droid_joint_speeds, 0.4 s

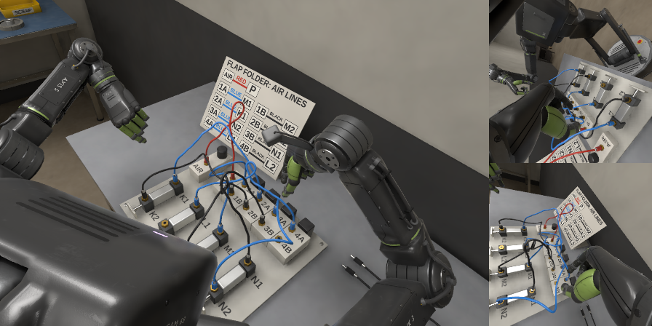R joints 69 41 -31 121 72 -112 55, 426 -170 330, -12 16 -98, 99 14 -10, 13, tips 15 27 124, 15 67 125, 7 44 74, -10 40 66, -22 39 60. L joints 88 29 -62 40 -65 114 47, 568 219 278, 25 -39 -88, 84 54 0, 17, tips 15 -24 125, 15 -70 125, 7 -44 74, -10 -40 66, -21 -39 59. Torso joints 462. Base. Camera -16 -129 826, 70 8 -71, 17 -98 6

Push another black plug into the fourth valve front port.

[-0.72, 0.65, 0.59, -0.05, 0.13, 0.46, -0.05, 0.86, 0.000, 0.000, 0.000, 0.000, 0.000, 0.000, 0.000, 0.000, 0.000, 0.000, 0.000, 0.000, 0.000, 0.000, 0.000, 0.00, 0.00, 0.00, -0.01, 0.00, 0.00, 0.00, 0.82, 0.000, 0.000, 0.000, 0.000, 0.000, 0.000, 0.000, 0.000, 0.000, 0.000, 0.000, 0.000, 0.000, 0.000, 0.000, 0.000, 0.000, 0.000, 0.000]
